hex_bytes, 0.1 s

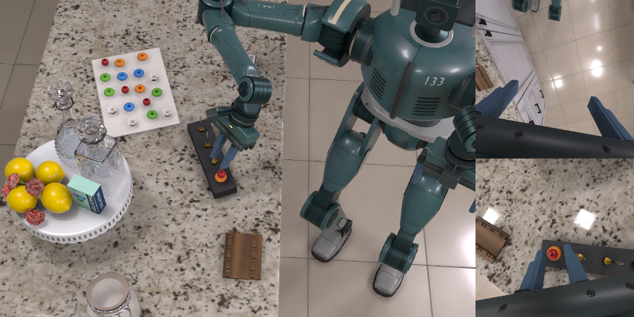R -38 1415 968, -39 87 -31, -62 0 79, 29. L 410 1173 726, 0 100 0, 84 0 -54, 110. Base. Camera 1526, 0 83 56, 100 0 0

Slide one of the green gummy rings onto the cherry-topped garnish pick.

8228CF7F679A7F48AFA29800800800800800800000800800800
